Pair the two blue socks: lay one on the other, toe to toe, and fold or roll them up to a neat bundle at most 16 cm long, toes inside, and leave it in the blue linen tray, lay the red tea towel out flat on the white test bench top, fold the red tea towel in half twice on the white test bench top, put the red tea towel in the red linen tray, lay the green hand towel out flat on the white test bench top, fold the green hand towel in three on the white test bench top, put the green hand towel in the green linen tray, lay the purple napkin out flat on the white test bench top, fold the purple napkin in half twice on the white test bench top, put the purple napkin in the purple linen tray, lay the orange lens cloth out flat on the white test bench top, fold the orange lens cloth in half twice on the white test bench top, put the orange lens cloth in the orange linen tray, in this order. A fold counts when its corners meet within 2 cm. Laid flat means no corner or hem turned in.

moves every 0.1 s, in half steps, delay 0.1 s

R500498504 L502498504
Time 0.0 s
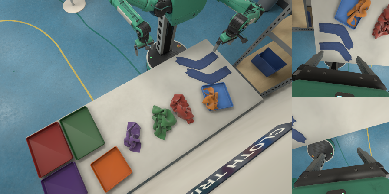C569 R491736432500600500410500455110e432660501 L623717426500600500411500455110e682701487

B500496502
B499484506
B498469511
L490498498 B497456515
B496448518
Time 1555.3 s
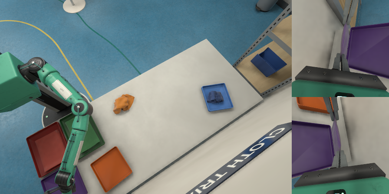C569 R355765173565575485545447428003e235729220 L381765189486574435455554571004e401715317

R482514532496500498500 L480514532498502498500
R482516530 L480516532496500498500
R480516532498500498500 L480518532
R480516532498500498500 L482516532498500500500
R480516532 L482514530498502498500
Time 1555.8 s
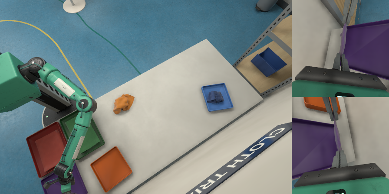C569 R350769181566573483544444430003e226732219 L376769197487573433456556570004e407716323

R482518530498500500500 L482516530
R484518528496500498500 L482520530498500498500
R482520528 L482522528e508506514
R482522528e480508504 L482522528498500500500e506508510
R482522528498500500500 L482522526498500500500e506512512
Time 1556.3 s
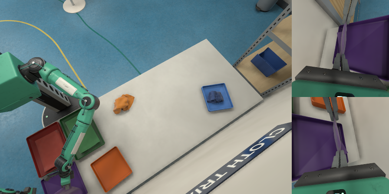C569 R345775188567572481543442431003e218736220 L371775205488572432457558569004e410717328

R484522528498500498500 L484524528498500498500
R484524528 L484526528498500498500
R484522526 L484522526
R484524526498500500500 L484524526498500500500
R484526528 L484526526
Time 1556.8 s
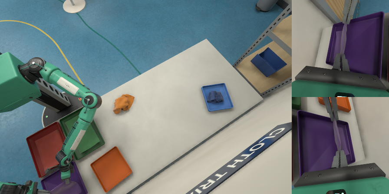C569 R341782196568571480543440432003e211739222 L367782212488571430457560568004e412722333

R484526526 L486526526
R484526524 L484526526
R484528524 L484526526
R486528524 L484526524
R486528524 L486528522
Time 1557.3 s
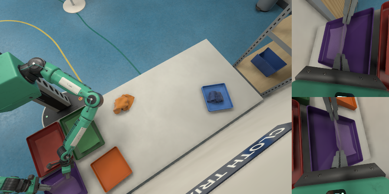C569 R337790202568571480543440432003e207744224 L363790218488570430457560568004e413728336

R486526522 L486528522
R488522518502500500500 L490524518502500500500
R492516514 L492516514
R496508508
R498502504 L498502504
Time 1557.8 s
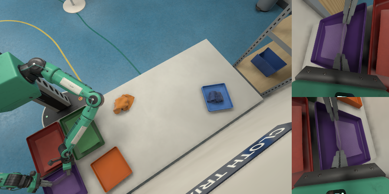C569 R334795206568571481543441432003e205746225 L360795222488571431457559568004e413732337

hold
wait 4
R502498502
L500498500
hold
L500498502
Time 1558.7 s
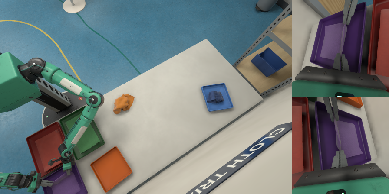C569 R335796206568571481543441432003e205747225 L361796222488571431457559568004e413732337

hold
R498496504500500502515 L500498504500500502515
R498496504500500502510 L500498504500500502509
R498494502502500500517 L500496504502500500512
R496494504502500500500 L498492506502500500500
R490488504504500502504 L500488510504500502512
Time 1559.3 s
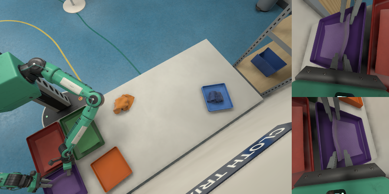C569 R334795206567572481543442431023e205746225 L361795222488572431457558569023e413731338

R486482508506498504500 L502482518506500504500
R482474508508498506500 L502474522508500506500e508466504
R480468508510500508500 L502468524510500506500e510460504
R482460506512500508504e498468490 L502460520514500508503e508460502
R490452504514500508500 L500452510516500510500e504460496
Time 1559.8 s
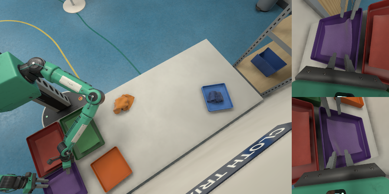C569 R330788207563577488546450427031e202740223 L361788227484577438454550573030e416723340

R498454502514502508500 L504450502514500508500
R496472502510502510500 L508472502512500502500
R494484502506504510496 L516482502512498498500
R490486504506506512500 L526482504514496498500
R490482506506506514496 L532480504518496496503
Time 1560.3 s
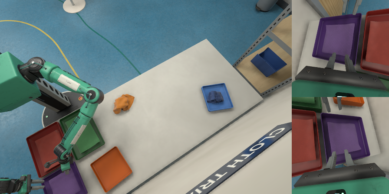C569 R328781207555583493548461421027e205734221 L365780227483583447451539578030e416716338

R490480504506506514500 L534480506518496496500
R488482504506508514500 L534482506518496496500
R488482504506508516500 L534480504518496496500
R488480504508506516495 L532480504518496496503
R488480502508506514500 L534484504520494496500
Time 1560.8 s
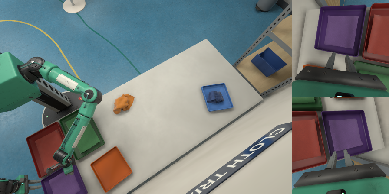C569 R326777208544589495547472417018e208731220 L373776228487591460450529582036e415711336

R488484504506508514497 L536488504518496496500
R486486508506508516500e514494498 L538490504516498494500e488484480
R482486510506506516497e516484496 L542494506516498494500
R480490510506506516500e514480494 L542496506516498494500
R478492510506506516497 L544502508516498494505
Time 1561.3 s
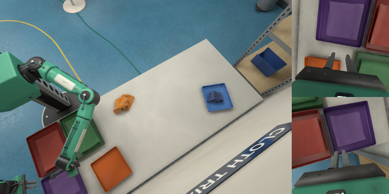C569 R321773209530595498544485412012e212725218 L385774229492597477448516584036e412707331

R478494512506506516500 L546502508516498494500
R476494512504506516500 L546500506516498496500
R474496514504506516500 L546502506516498496500e484496476
R474496514506506516492 L546504508516498494500
R474496514506506516500 L546502508514498494500
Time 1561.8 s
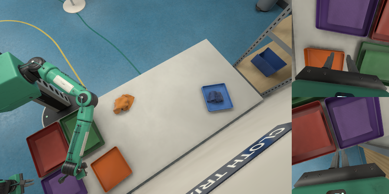C569 R315772212517598501541494409000e213723218 L396775230496599490448506585041e410706328

R478496512504506514500 L540502506512498494500
R482496510504504512500 L532500506510500496503
R488496506 L518500504508500498500
R494498504
R498498502500502502500 L500498502500500498496
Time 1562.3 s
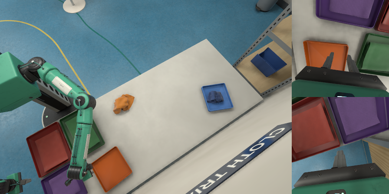C569 R311772214508600504538501408000e214721218 L405776231499600500447500585044e407706324

hold
R500498502500500500500
hold
hold
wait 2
B500503500
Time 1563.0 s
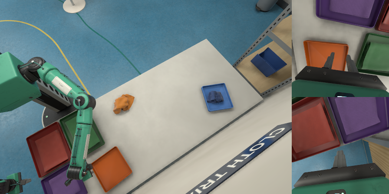C569 R311772214507600505538502407000e214721218 L405776231500600500447500585040e407706324

B499507500
B498513500
B497518500
L502498506 B496524500
B495529500
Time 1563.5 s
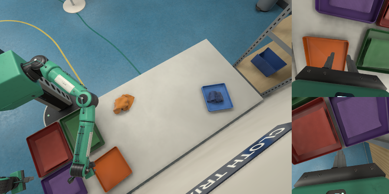C569 R317772219507600505538502407000e220721223 L410776236500600500447500585040e413706329

B494534500
B494539500
B493543500
B492548500
B491552500
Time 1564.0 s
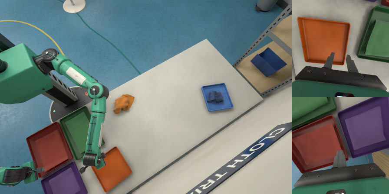C569 R331772232507600505538502407000e232721234 L425776249500600500447500585040e426706340

B491556500
B491559500
B490563500
B489565500
B489567499
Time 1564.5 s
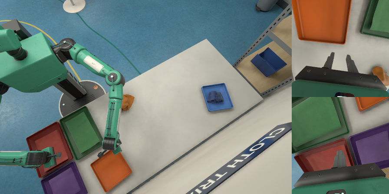C569 R358772255507600505538502407000e261721259 L451776272500600500447500585040e454706365

B489570500
B488572500
B488573500
B488574500
B488575500
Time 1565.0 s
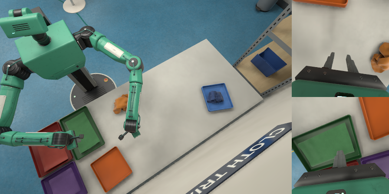C569 R384772278507600505538502407000e284721279 L478776295500600500447500585040e477706386

B488575500
B488574500
B488574500
B488573500
B488571500
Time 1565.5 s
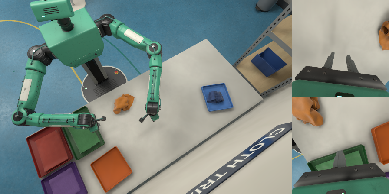C569 R414772305507600505538502407000e314721306 L508776322500600499447500585040e508706412

B489569500
B489567500
B489565499
B490562499
B491558500
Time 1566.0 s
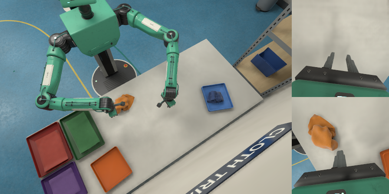C569 R444772331507600504537501407000e347721335 L538776348500600499447501585040e541706441

B491554500
B491551500
B492547500
B493542500
B494537500
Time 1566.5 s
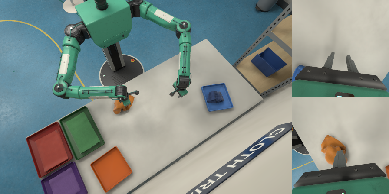C569 R463772348507600504537501407000e364721350 L557776365500600499447501585040e558706456

B495533500
B496528500
B497522500
B497517500
B498512500
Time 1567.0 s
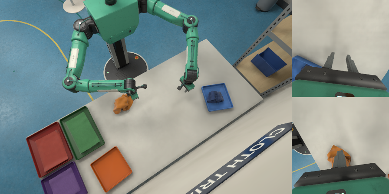C569 R475772358507600505537502407000e378721362 L569776375500600499447500585040e572706468

B499506500
hold
hold
hold
hold
